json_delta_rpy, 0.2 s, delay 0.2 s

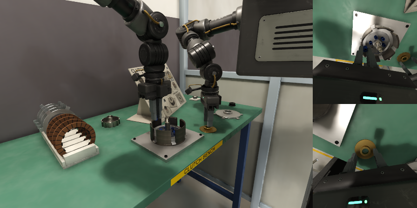R 279 -142 40, 0 0 -100, 54 -84 0, 48. L 395 75 117, 0 0 -100, -25 -97 0, 12. Base. Camera 71 524 328, 56 -78 -29, -82 -57 -4

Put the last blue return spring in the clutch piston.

{"left": {"position": {"x": -9.1, "y": -8.0, "z": -1.3}, "rotation": {"roll": 0.0, "pitch": -0.1, "yaw": -7.6}, "grip": 0.00}}
